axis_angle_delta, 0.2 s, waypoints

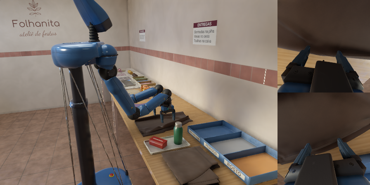R 550 -88 57, 5 0 -100, 100 -1 5, 90. L 550 77 56, 4 0 -100, -100 1 -4, 90. Base. Camera -85 -1437 720, 27 92 -28, 96 -29 -4

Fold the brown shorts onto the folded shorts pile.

right position: 0.0 -0.1 -1.5; rotation: 0.02 1.00 0.00 2.4
left position: -0.1 -0.2 -1.4; rotation: -0.05 1.00 0.00 1.8
base: 0.0 0.0 0.0
